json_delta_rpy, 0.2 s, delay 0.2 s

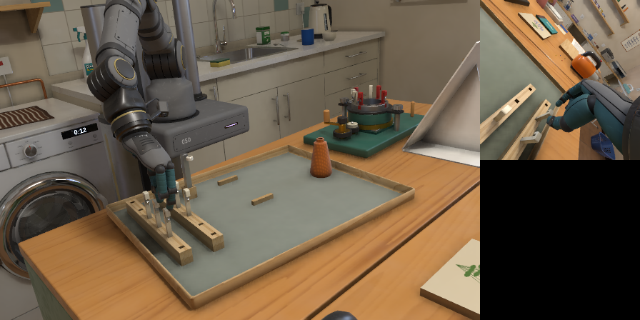R 524 -322 959, 0 0 -100, 99 -13 0, 13, tips 13 21 104, 13 58 105, 6 37 62. Base. Camera 1102 -629 1264, -72 59 -36, 66 75 -9

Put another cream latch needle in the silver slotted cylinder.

{"arm": {"grip": 0.17}}
